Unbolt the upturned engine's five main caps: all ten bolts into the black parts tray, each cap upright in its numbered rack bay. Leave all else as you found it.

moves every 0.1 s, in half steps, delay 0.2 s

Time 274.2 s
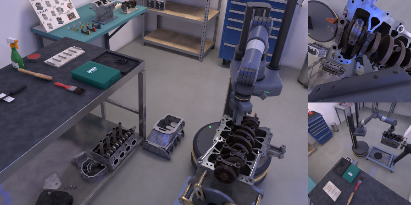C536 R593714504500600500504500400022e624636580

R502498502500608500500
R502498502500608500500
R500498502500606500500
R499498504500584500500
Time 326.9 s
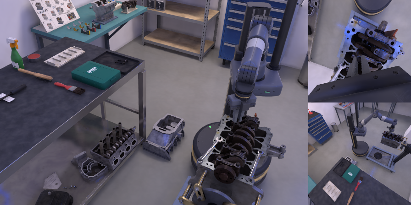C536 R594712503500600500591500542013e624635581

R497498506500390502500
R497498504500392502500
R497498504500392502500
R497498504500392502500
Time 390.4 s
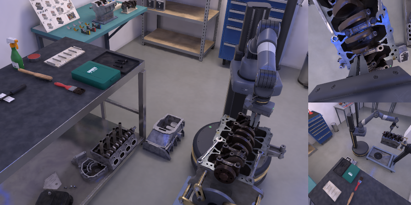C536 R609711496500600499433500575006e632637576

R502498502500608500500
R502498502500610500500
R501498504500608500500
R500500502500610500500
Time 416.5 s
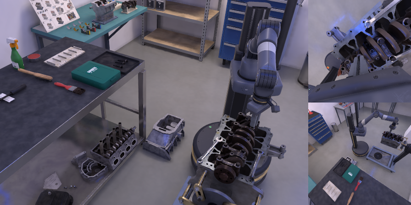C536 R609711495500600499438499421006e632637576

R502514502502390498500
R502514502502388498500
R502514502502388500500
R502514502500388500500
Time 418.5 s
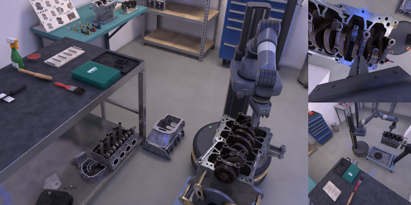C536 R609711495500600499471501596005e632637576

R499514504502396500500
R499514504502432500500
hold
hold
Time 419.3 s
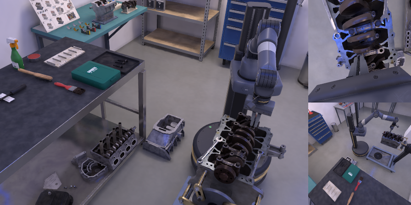C536 R610711495499600499411500545006e632637576

R499492504498534500500
R499498504500566500500
R500498502500594500500
R500500500500606500500
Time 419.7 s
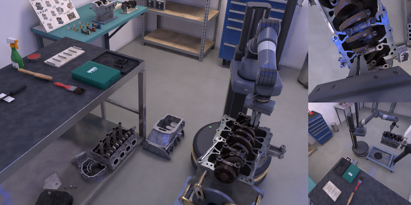C536 R610710496500600500433500574006e632637576

R500498502500608500500
R500498502500610500500
R500498502500612500500
R500500502500610500500
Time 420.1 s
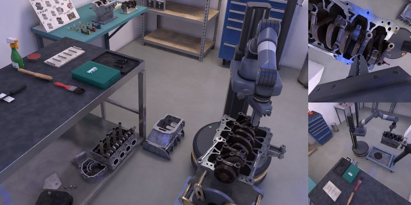C536 R610710496500600500507500600006e632637576

R500500502500610500500
R500500502500610500500
R500498502498608500500
R499498504498610500500
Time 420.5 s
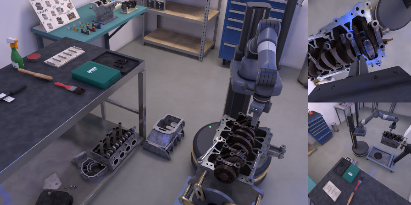C536 R610710496500600500578500563006e632637576

R499498504500612500500
R500498502500610500500
R500498500500610500500
R500498502500610500500
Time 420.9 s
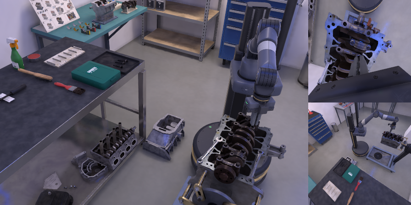C536 R610710496499600500599501486006e632637576

R500500502498610498500
R500500502498608500500
R499498504500610500500
R500498502500610500500
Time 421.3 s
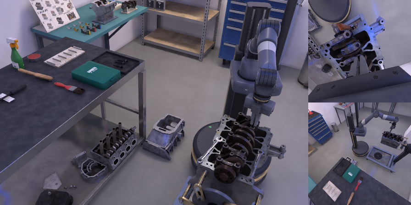C536 R610710496500600500565500424006e632637576

R500498502500610500500
R500498502498610500500
R500498502498610500500
R500498502500608500500
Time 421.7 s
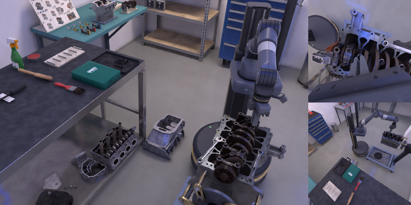C536 R610710496500600500488500401006e632637576

R500500500500608500500
R500500500500610500500
R500498502498610500500
R499498504498610500500
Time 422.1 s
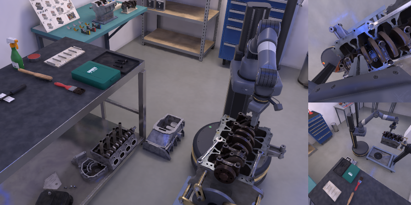C536 R610710495500600500420500441006e632637576

R499498504500602500500
R500502502500564500500
R500508500
R500512502500504500500
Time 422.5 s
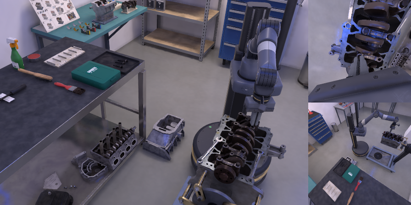C536 R609710495500600500400500505006e632637576

R500514502
R500512502
hold
hold
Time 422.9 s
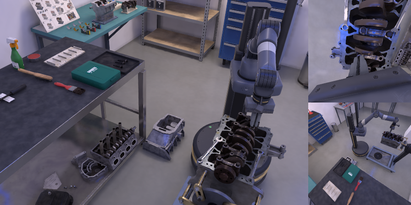C536 R609711495500600499400500507006e632637576

R500514502500484500500
R500514502500462500500
R500514502502432500500
R500514502502406500500
R499514504502390500500
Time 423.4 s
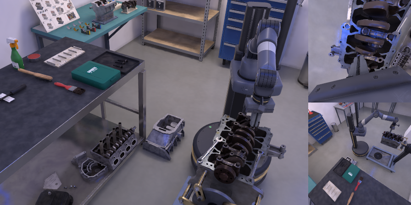C536 R609711495500600499401499488006e632637576

R499514504500388500500
R500514502502388500500
R500514502502390500500
R500514502502388500500
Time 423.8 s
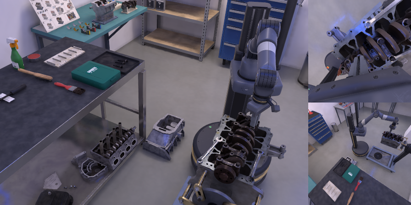C536 R609711495500600499439499421006e632637576

R500514502500388500500
R502514502500388500500
R502514502502388500500
R501514504502388500500
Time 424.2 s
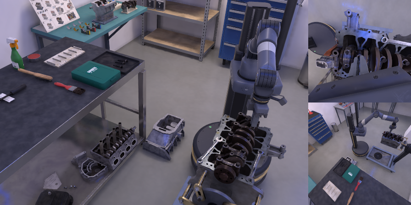C536 R609711495500600499516499401006e632637576

R501514504502390500500
R501514504502388500500
R501514504502386500500
R501514504502388500500
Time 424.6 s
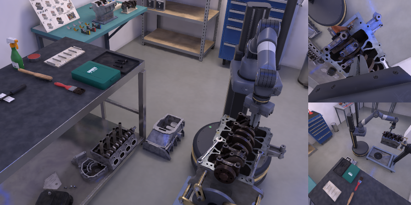C536 R609711495499600499583500444006e632637576

R501514504504388501500
R501514504504390501500
R501514504502388500500
R501514504502390500500
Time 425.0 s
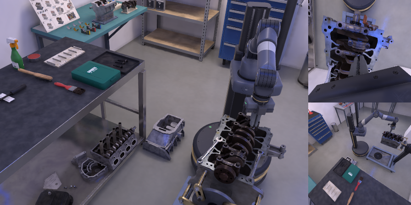C536 R609711495499600499597501523005e632637576

R501514504502388500500
R501514504502388500500
R501516504502390500500
R501514504502388500500
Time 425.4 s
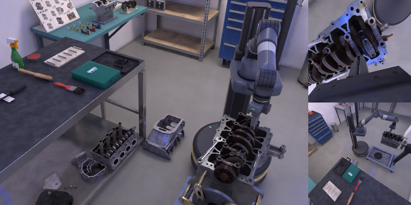C536 R609711495500600499550501587005e632637576

R501514504502386500500
R499514504502386500500
R499514506502390500500
R499514506502388500500
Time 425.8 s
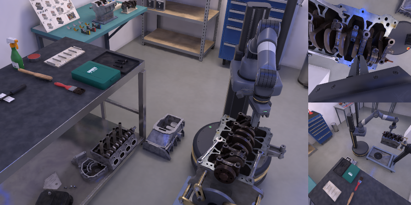C536 R609711495500600499470501596005e632637576

R499514504502396500500
R499514504502434500500
R499514504502476500500
hold
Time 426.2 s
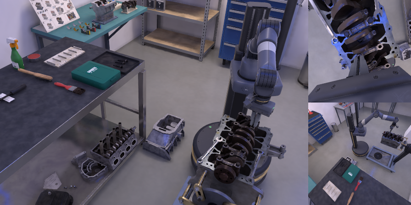C536 R609711495499600499413500549005e632637576

R499514504502498498500
hold
hold
R499502504
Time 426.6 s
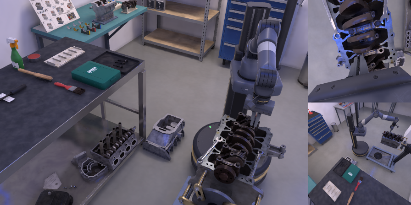C536 R609711495500600499411500545005e632637576

R499490504500502500500
R499488504500514500500
R502490502500534500500
R502498502500566500500
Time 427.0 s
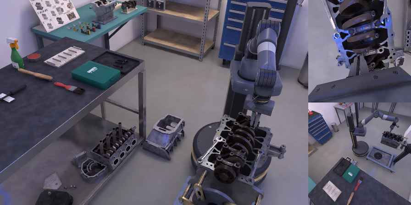C536 R609709496500600500413500549006e632637576

R500500502500594500500
R500498502500608500500
R500498502500610500500
R500500502500608500500
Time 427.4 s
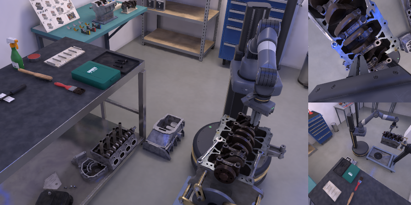C536 R609709495500600500449500586006e632637576

R499500504500608500500
R499500504500608500500
R500498502500610500500
R500498502500610500500
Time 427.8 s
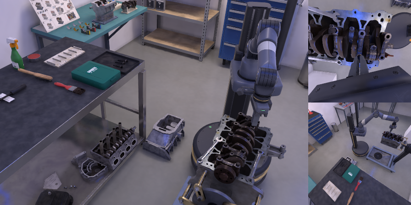C536 R610709496500600500537500593006e632637576

R500498502500610500500
R500500502498610500500
R500500502498610500500
R500498502500610500500
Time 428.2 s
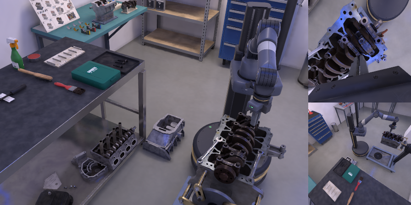C536 R610709496500600500589500545006e632637576

R500498502500610500500
R502500502500610500500
R502498502500610500500
R500498502498610500500
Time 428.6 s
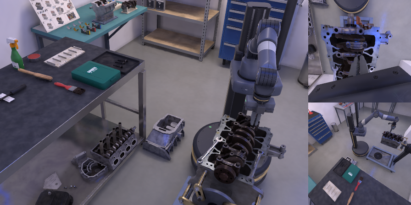C536 R610710496500600500594500465006e632637576

R500500502498608500500
R499498504500610498500
R500498502500610498500
R500498502500612500500
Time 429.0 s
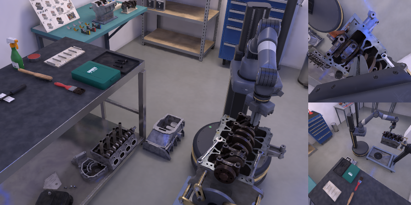C536 R610709496500600500539500408006e632637576

R500498502500610500500
R500498502500610500500
R500500502500608500500
R500500502500608500500
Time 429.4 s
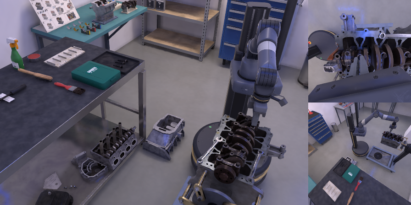C536 R610709495500600500458500409006e632637576

R500498502500610500500
R500498502500610502500
R500500502500602502500
R500504502498562500500
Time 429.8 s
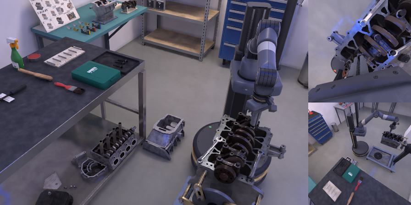C536 R609709495500600500402500478006e632637576

R500508502498524500500
R500512502
R500514502
R500516502
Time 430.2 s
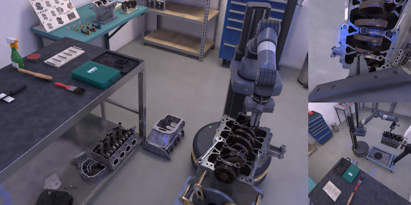C536 R609711496500600499400500507006e632637576

hold
hold
R500516502502484500500
R500516502502464500500
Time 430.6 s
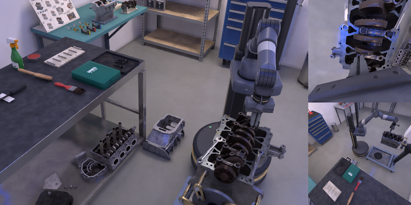C536 R609711496500600499400500507006e632637576

R500516502502432500500
R500516502502404500500
R500516502502390500500
R500516502502388500500
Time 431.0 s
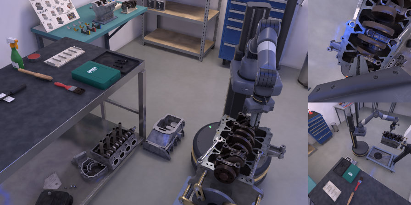C536 R609711496499600499408499462006e632637576

R502516502502390500500
R502516502502388500500
R502516502502388500500
R502514502502388500500
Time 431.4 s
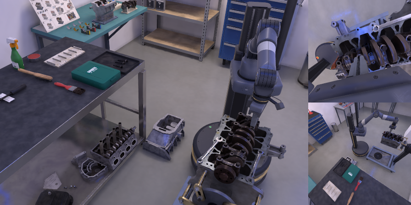C536 R609711495499600499465499406005e632637576

R502514502502388500500
R504514503502386498500
R503514504502386498500
R503514504502388500500
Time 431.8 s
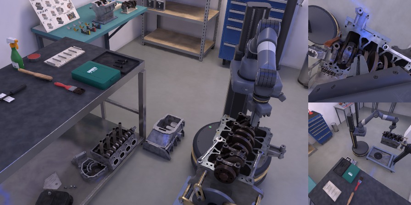C536 R609710495499600499545500411005e632637576

R503514504502388500500
R503514504502388500500
R503514504502386498500
R503514506502388498500
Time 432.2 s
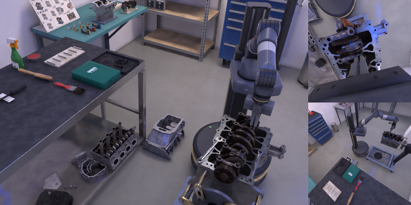C536 R609710495499600499596500472005e632637576

R503514506502388500500
R503514504504390501500
R501514506504388501500
R501514506502388500500
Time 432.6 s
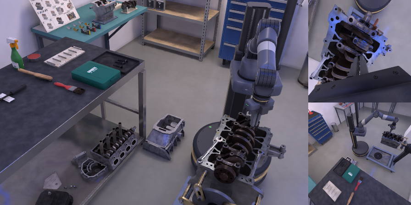C536 R609710495500600499586501551005e632637576

R501514506502388500500
R501514506502388500500
R501514506502388500500
R499514504502390500500
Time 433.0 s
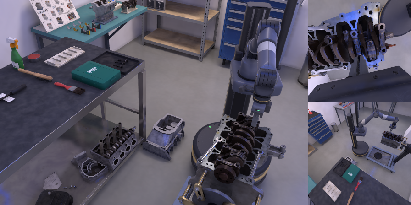C536 R610710495500600499521501598005e632637576

R499514504502388500500
R499514504502388500500
R499514504502388500500
R499514504502396500500
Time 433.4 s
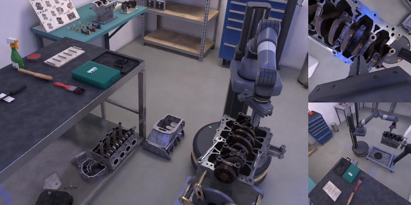C536 R610710495500600499443500582005e632637576

R499514504500432500500
hold
hold
R500514502502498500500
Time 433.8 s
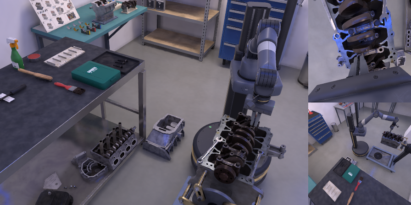C536 R610710495500600499411500545005e632637576

hold
hold
R499502504
R499490504502502498500
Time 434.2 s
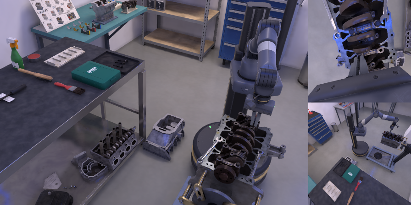C536 R610710495499600499411500545005e632637576

R500488502500514500500
R500492500498534500500
R502498502500566500500
R499498504500594500500
